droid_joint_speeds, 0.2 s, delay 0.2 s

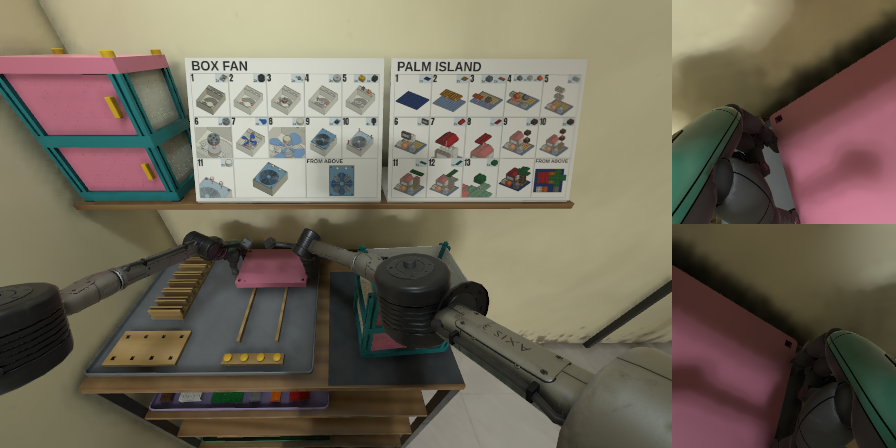R joints 68 -12 -99 21 -131 42 -113, 643 27 838, 1 6 -100, 99 -16 0, 41, tips 5 9 124, 12 86 125, 6 43 73, -9 41 64, -21 40 58. L joints 68 30 -93 47 70 -30 28, 659 247 840, 0 -6 -100, -100 3 0, 38, tips 8 -12 124, 12 -85 125, 6 -44 73, -10 -40 64, -22 -39 58. Torso joints 357. Base. Head -6 36. Camera 101 -9 1427, 79 -9 -61, -11 -99 0

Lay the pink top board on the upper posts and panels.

[0.10, 0.31, -0.07, 0.66, -0.15, 0.22, 0.35, 0.58, 0.000, 0.000, 0.000, 0.001, 0.008, 0.003, 0.000, 0.000, 0.000, 0.000, 0.000, 0.000, 0.000, 0.000, 0.000, 0.03, 0.21, -0.03, 0.38, -0.24, -0.06, 0.31, 0.55, 0.000, 0.000, 0.000, 0.000, 0.000, 0.000, 0.000, 0.000, 0.000, 0.000, 0.000, 0.000, 0.000, 0.000, 0.000, 0.000, 0.000, 0.000, 0.00, 0.00, 0.00]
